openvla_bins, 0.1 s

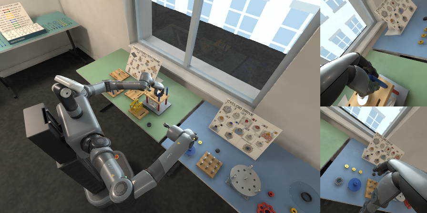R 150 205 1003, -3 63 78, 85 -39 35, 96, tips 17 -13 122, 29 106 123, 6 107 125, -18 107 121. L -8 -93 1338, -3 64 77, -95 23 -22, 7, tips 17 -32 123, 24 -58 125, 6 -53 124, -14 -43 56. Base. Camera 1207, 3 -63 -78

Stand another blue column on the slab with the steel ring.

128 128 128 128 128 128 255 128 128 128 128 128 128 128 128 128 128 128 128 128 130 130 128 128 128 0 128 128 128 128 128 128 128 128 128 128 128 128 128 128 128
